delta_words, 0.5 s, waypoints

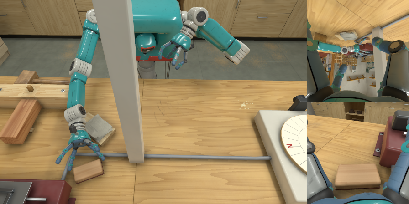R -267 708 307, 32 22 -92, -72 69 -9, 126, tips 0 -95 107, 95 0 109, 0 95 109, -95 0 109. L 66 529 685, -52 73 -45, 86 47 -21, 72, tips 0 43 123, 96 0 108, 0 -42 123, -92 0 112. Camera 1642, 0 76 65, 100 0 0

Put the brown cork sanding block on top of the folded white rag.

R right 3 down 7 near 7 tipaway 0t500500500i501500499m500500500r499500499 L right 0 open 1t500500500i500500500m500500500r497500497
